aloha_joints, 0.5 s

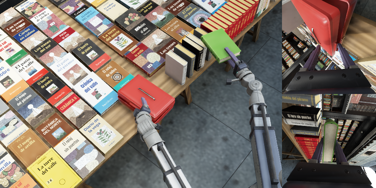R joints 50 44 36 90 -27 1, 574 -638 236, 91 -41 0, 0 -1 100, 31. L joints -23 92 108 23 -37 28, 754 -195 105, 64 -53 -56, 1 73 -69, 59. Torso joints 468. Camera 69 518 1679, 38 -40 -83, -75 -66 -3
[-0.407, 0.092, 0.108, 0.399, -0.646, 0.486, 0.74, 0.881, 0.044, 0.036, 1.564, -0.463, 0.009, 0.39, 0.468]

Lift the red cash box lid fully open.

[-0.479, 0.084, 0.099, 0.048, -0.495, 0.701, 0.66, 0.881, 0.044, 0.036, 1.586, -0.463, -0.009, 0.00, 0.469]
